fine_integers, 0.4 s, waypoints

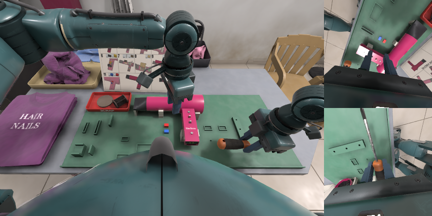R 288 -273 89, 0 19 -98, -100 1 0, 27. L 372 -35 187, -1 0 -100, 96 29 -1, 32. Base. Head 0 52. Camera 105 0 509, 62 0 -78, 0 -100 0
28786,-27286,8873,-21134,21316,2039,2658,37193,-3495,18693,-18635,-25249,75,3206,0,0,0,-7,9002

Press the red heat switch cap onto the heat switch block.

26997,-27791,5001,-21245,21449,1818,33,38407,-2762,15574,-10095,-29734,75,3205,0,-1,0,-7,9002
